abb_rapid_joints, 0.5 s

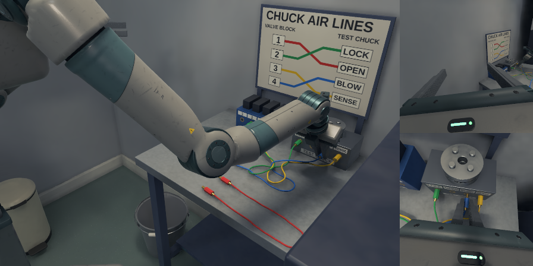R joints 27 24 2 67 27 -64 -13, 743 -485 55, 55 1 -84, 1 -100 0, 14. L joints -3 26 20 123 -102 50 -38, 585 322 367, 84 -54 -7, -54 -84 -2, 128. Torso joints 902. Base. Camera -133 -796 629, 62 61 -50, 69 -72 -2
T_ROB_R: MoveAbsJ [26.7,23.8,2.0,67.4,27.1,-64.2,-12.6], vmax, fine, tool0;
T_ROB_R: g_MoveTo 14.0;
T_ROB_L: MoveAbsJ [-3.3,26.2,19.6,123.0,-102.0,49.8,-37.6], vmax, fine, tool0;
T_ROB_L: g_MoveTo 128.0;
Set_torso [901.9];
Set_base [0.0,0.0,0.0];

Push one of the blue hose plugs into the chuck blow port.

T_ROB_R: MoveAbsJ [25.7,23.6,2.6,68.4,27.6,-61.4,-12.9], vmax, fine, tool0;
T_ROB_R: g_MoveTo 0.0;
T_ROB_L: MoveAbsJ [-3.2,26.2,19.5,122.9,-102.1,49.8,-37.6], vmax, fine, tool0;
Set_base [0.8,-0.2,0.1];
